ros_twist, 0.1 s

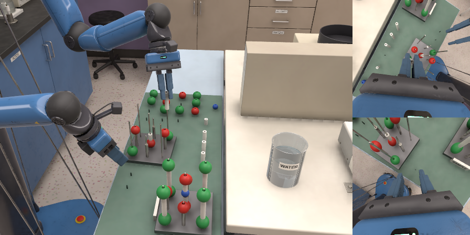R 454 -172 92, 35 35 -87, 71 -71 0, 41. L 557 0 187, 18 -43 -88, -92 -38 0, 10. Base. Camera 752 -860 714, -16 81 -57, 98 18 -2

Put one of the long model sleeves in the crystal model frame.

right_twist: {linear: {x: 0.000, y: 0.000, z: 0.000}, angular: {x: 0.00, y: 0.00, z: 0.00}}
right_gripper: {position: 0.041}
left_twist: {linear: {x: 0.001, y: 0.000, z: -0.115}, angular: {x: 0.00, y: 0.00, z: 0.00}}
left_gripper: {position: 0.007}
cmd_vel: {linear: {x: 0.000, y: 0.000}, angular: {z: 0.00}}
